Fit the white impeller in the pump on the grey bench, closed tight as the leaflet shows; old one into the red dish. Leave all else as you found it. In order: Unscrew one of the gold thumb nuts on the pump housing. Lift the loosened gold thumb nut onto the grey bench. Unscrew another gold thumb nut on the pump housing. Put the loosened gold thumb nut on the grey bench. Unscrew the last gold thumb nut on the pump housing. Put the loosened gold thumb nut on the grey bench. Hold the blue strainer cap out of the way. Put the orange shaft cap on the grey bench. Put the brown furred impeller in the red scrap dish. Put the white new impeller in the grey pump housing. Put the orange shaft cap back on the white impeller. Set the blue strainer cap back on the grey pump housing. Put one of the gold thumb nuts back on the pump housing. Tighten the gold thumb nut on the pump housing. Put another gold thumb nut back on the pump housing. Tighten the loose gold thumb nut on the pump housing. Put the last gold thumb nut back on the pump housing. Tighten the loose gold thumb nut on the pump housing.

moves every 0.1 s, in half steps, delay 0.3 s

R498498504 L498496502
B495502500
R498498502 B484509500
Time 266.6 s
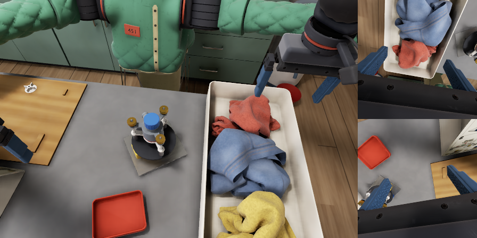C555 R420596295500600500401500511110e332594367 L560587326500600500401500511110e648588396

L501496508 B471516500
B462520501
B460520501
B467517501
L491500493 B481510500
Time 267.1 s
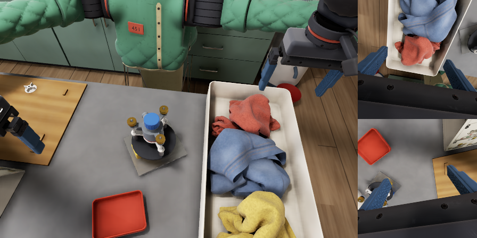C555 R425597302500600501401500511110e336594373 L565588333500600500401500511110e653588403

hold
hold
hold
hold
hold
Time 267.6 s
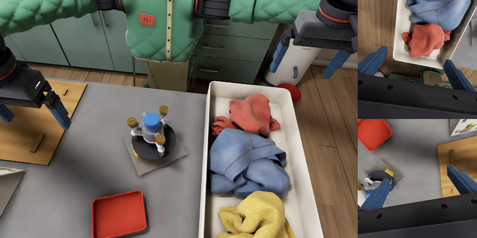C555 R432597312500600501401500511110e344595385 L572588343500600500401500511110e660588413

hold
hold
hold
hold
hold
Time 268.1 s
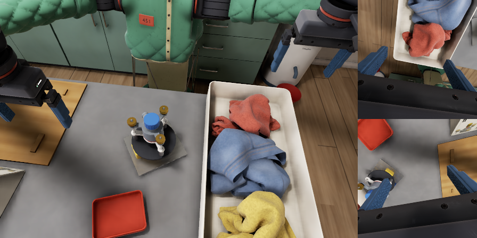C555 R433596313500600500401500511110e344594385 L573587345500600500401500511110e661588415

R515498511500490500500e508486497
R534500519500480500500e510470499
R560504530500466500500e516446501
R581506537500452500500e526428500
R600508547500442500500e536408503
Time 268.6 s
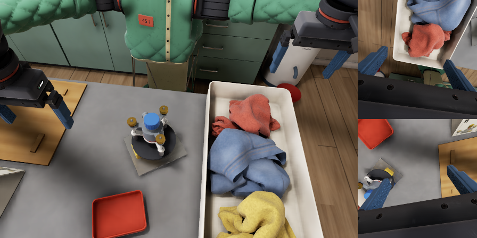C555 R435597313500600501400500507110e344593385 L572587344500600500401500511110e660588415

R610508552500436498500e549418494
R610508552500436498500e556458477
R612510552500434498500
R602510547500438500500
R590510544500446500500
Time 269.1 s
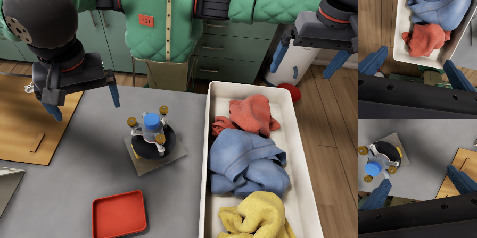C555 R458599324499600500408499461110e351574387 L573587344500600500401500511110e660588415

R567504534500460498500
R542500524500474498500 L498496504
R519498514
R505498507500496500500
R500498502
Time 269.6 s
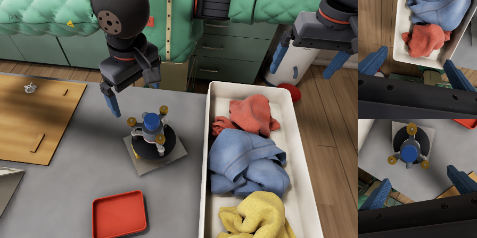C555 R481602334499600500435500424110e365573378 L573587344500600500401500511110e660588414

hold
R498498502
hold
R496496504
R495494506
hold
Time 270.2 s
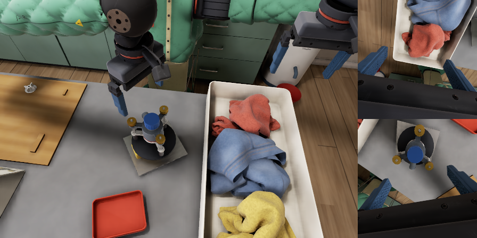C555 R483602335499600500438500422110e367574377 L573587344500600500401500511110e660588414

hold
hold
R505504492500542500460e512490497
R512510483500586500460e520478498
R516512477498608500460e524474498
R516514477498614500460e526478496
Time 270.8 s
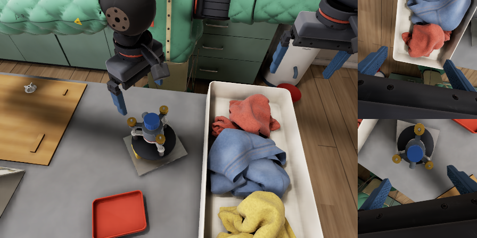C555 R482602336499600500438500422110e366574377 L572587344500600500401500511110e660588414

R516514475498618498466e528476497
R516514475500616498500e528478497
R514512475500618500500e533476495
R514512475500618500500e535478495
R516512475498616500500e535478495
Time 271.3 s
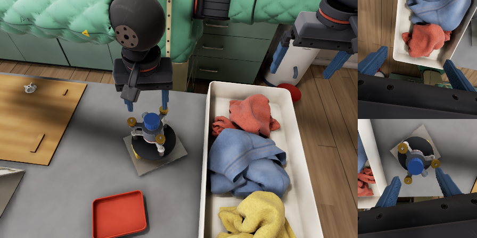C555 R486606330499600500400499501057e371566378 L573587344500600500401500511110e660588414

R516514475498618500500e539476495
R516512477498610500500e537478495
R514510481498596498500e535482495
R507506489498560500500
R500500498500524500500
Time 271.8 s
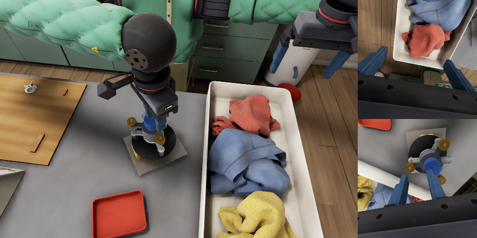C555 R491610323500600501452499588036e378558379 L573587344500600500401500511110e660588414

hold
hold
R498508502
R498520502
R498536502
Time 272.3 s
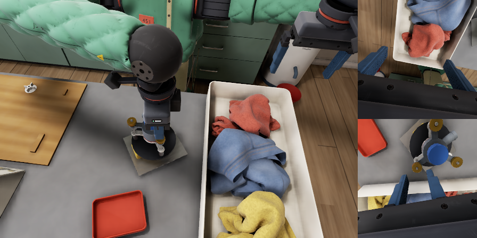C555 R493612320500600501496499600036e381554380 L572587344500600500401500511110e660588414

R498542500
R498540502
R498532502
R500522504e507514491
R500514504
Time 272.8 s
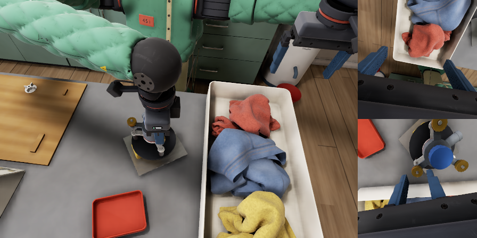C555 R493619320500600501496499600036e381557378 L573587344500600500401500511110e660588414

R500506502
R498500502
hold
R498496502498500500464
hold
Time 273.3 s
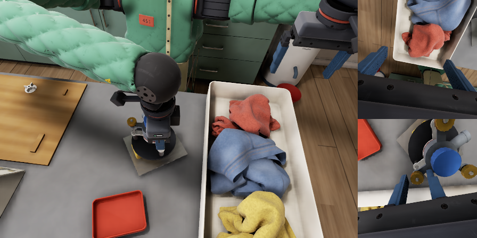C555 R493625320500600501496499600036e381559377 L573587344500600500401500511110e660588414

hold
hold
R498498502500492500500
R498498502500456500500
R498498502500416500500e500540482
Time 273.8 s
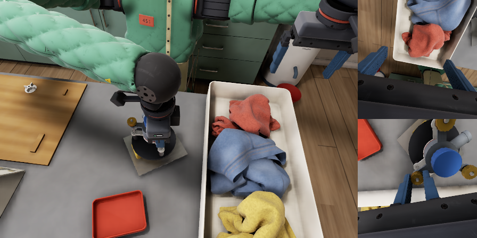C555 R493625320500600500496500600022e380559377 L572587344500600500401500511110e660588414

R498496502500394498500
R498496502500390498500e502544480
R498496502500392500500
R498496502500392500500
R498496502500388500500e506544480
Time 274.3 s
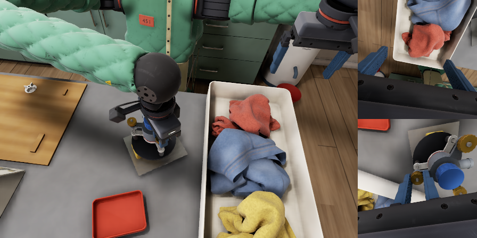C555 R493625320500600500441500580022e379565375 L573587344500600500401500511110e660588414

R498496502500390500500
R498496504500390500500e509532485
R498496504500390500500
R498496504500390500500
R498496504500390500500e509536485
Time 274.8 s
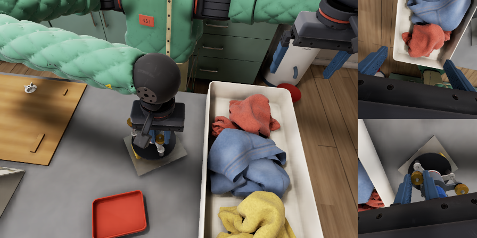C555 R493625319500600500400500496022e378574372 L572587344500600500401500511110e660588414

R498496504500390500500
R500496504500390500500e511530487
R500496504500390500500
R500496504500390500500e509530489
R498496504500388500500
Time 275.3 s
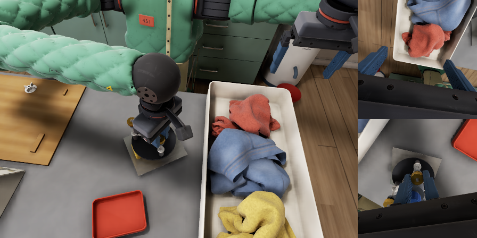C555 R493625319500600500448500415022e377581370 L573587344500600500401500511110e660588414

R498496504500388500500e511528489
R498496504500388500500
R500496504500388500500e513526489
R500496504500388500500
R500496504500392500500e511524491
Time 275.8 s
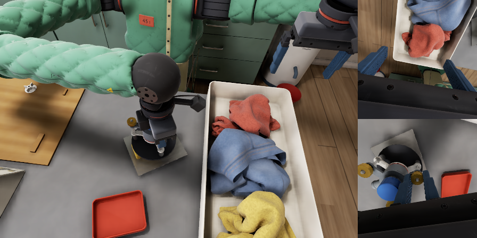C555 R493625319500600500541500409022e377587368 L573587344500600500401500511110e660588414

R498496504500392500500
R498496504500390500500e511526491
R498496504500390500500
R500496504500388500500e509524493
R500496504500390500500
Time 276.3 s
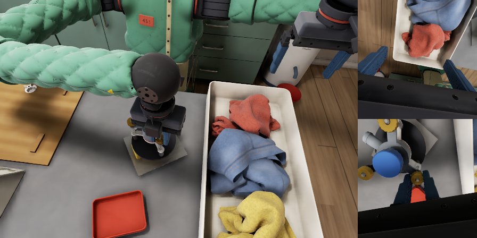C555 R493625319500600500599500484022e378592367 L572587344500600500401500511110e660588414

R500496504500396500500e511520493
R498496504500434500500
hold
hold
hold
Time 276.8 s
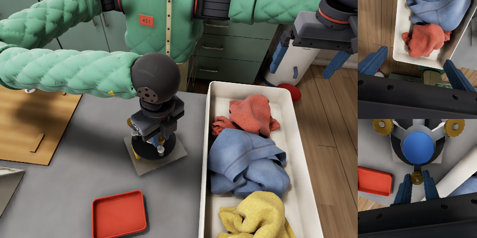C555 R493625319500600500571500570022e379597366 L572587344500600500401500511110e660588414

R500496504500500500514
R500496504500500500511
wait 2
R498498502
hold
R498498502500524500500
